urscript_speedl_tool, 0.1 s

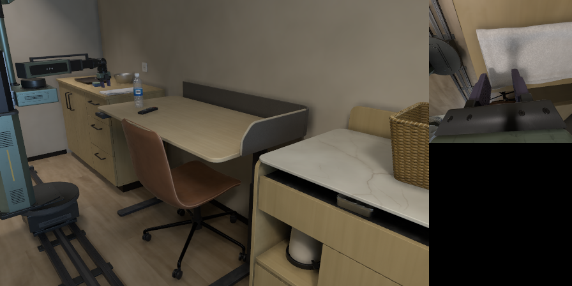R -873 421 2611, 8 99 8, 66 -11 74, 41. Base. Camera 915, 0 33 94, 100 0 0

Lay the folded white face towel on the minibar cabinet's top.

speedl(in_tool([0.015, -0.063, -0.001, 0.06, -0.05, 0.41]), a=5)
rq_move(143)
set_base([0.000, 0.000, 0.00])
